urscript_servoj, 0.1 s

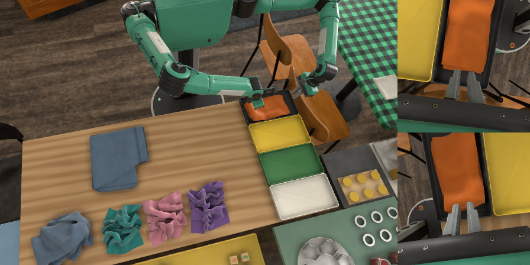R joints 100 -10 -114 86 -71 45 0, 451 251 129, -8 34 -94, 100 -1 -9, 13. L joints 83 86 -96 109 -74 75 -71, 446 454 131, -8 -34 -94, -100 1 9, 13. Torso joints 657. Base. Camera 1034 -239 1293, -39 13 -91, 25 97 3
servoj([1.7475, -0.1822, -1.9946, 1.5057, -1.2462, 0.7866, -0.0072]) # right
rq_move(226) # right
servoj([1.4463, 1.4928, -1.6752, 1.8945, -1.2947, 1.3102, -1.2359]) # left
rq_move(224) # left
set_torso([0.657])
set_base([0.000, 0.000, 0.0000])

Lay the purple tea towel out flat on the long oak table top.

servoj([1.7526, -0.1843, -1.9985, 1.5096, -1.2530, 0.7831, 0.0009]) # right
set_base([0.000, 0.000, -0.0001])
